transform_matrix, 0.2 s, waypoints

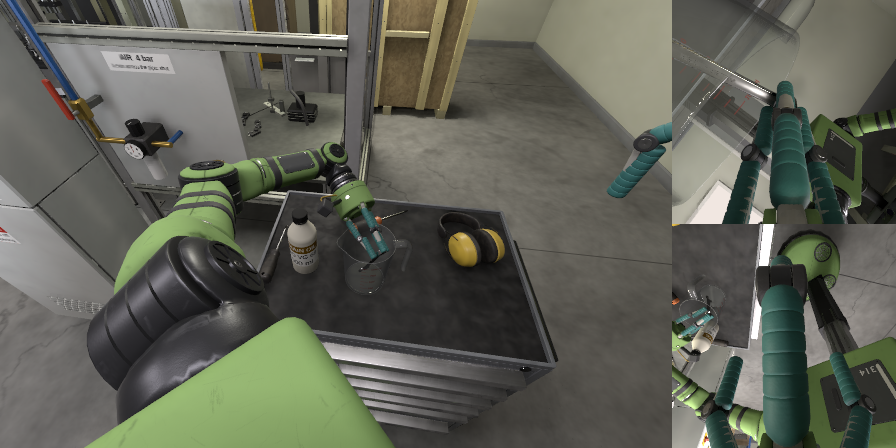R 413 16 471, 0 0 -100, 0 -100 0, 102. L 396 314 162, -12 -91 -40, 80 -33 50, 21. Camera 98 64 644, 41 55 -73, 80 -60 0
right matrix: 1.000 0.001 0.000 0.413 0.001 -1.000 0.000 0.016 0.000 0.000 -1.000 0.471; gripper: 0.102
left matrix: 0.587 0.800 -0.123 0.396 0.259 -0.329 -0.908 0.314 -0.768 0.501 -0.400 0.162; gripper: 0.021

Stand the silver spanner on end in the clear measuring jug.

right matrix: 1.000 0.000 0.000 0.413 0.000 -1.000 0.000 0.016 0.000 0.000 -1.000 0.471
left matrix: 0.582 0.802 -0.132 0.396 0.260 -0.337 -0.905 0.316 -0.770 0.493 -0.405 0.159; gripper: 0.000
